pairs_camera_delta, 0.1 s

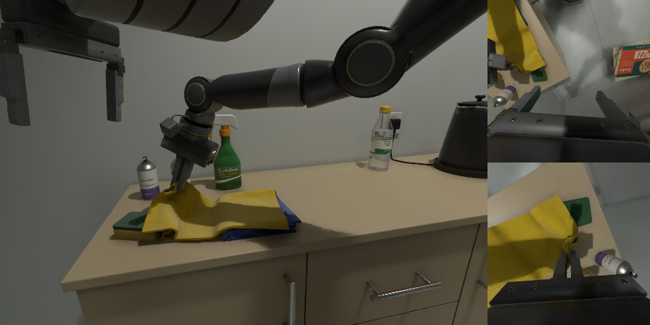R -150 47 552, -35 88 33, -89 -43 19, 6. L -225 -65 318, -11 96 25, -38 19 -91, 110. Camera 286, -4 -96 -29

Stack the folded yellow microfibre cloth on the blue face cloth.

R: position x=+15 y=-5 z=-3 rotation rx=+0.5 ry=-7.1 rz=-6.0 grip=+1 | L: position x=+0 y=+0 z=+0
